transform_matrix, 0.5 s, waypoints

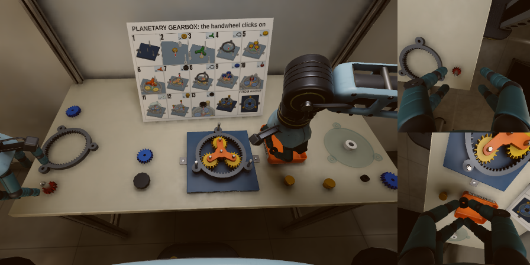R 364 -211 121, 8 -18 -98, 92 39 0, 13, tips 18 -14 130, 19 15 130, -19 6 128, -19 -7 128. L 291 366 134, 0 0 -100, -99 -17 0, 57, tips 18 36 131, 19 -37 131, -19 -36 131, -19 36 131. Base. Head -1 56. Camera 124 -1 539, 56 -1 -83, -2 -100 0
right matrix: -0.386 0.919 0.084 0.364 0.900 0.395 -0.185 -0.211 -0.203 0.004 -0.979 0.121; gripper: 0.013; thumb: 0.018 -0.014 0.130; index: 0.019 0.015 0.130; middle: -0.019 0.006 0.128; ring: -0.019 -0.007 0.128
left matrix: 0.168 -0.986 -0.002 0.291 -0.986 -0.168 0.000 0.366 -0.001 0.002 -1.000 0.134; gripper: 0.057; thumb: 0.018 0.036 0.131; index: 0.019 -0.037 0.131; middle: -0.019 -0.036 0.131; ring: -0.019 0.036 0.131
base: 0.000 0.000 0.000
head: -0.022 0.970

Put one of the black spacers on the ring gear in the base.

right matrix: -0.498 0.862 0.099 0.356 0.846 0.507 -0.166 -0.157 -0.193 0.001 -0.981 0.108; gripper: 0.000; thumb: 0.018 -0.008 0.128; index: 0.019 0.004 0.126; middle: -0.019 0.002 0.126; ring: -0.019 -0.002 0.126
left matrix: 0.168 -0.986 -0.002 0.291 -0.986 -0.168 0.000 0.367 -0.001 0.002 -1.000 0.134; gripper: 0.056; index: 0.019 -0.036 0.131; middle: -0.019 -0.035 0.132; ring: -0.019 0.035 0.132
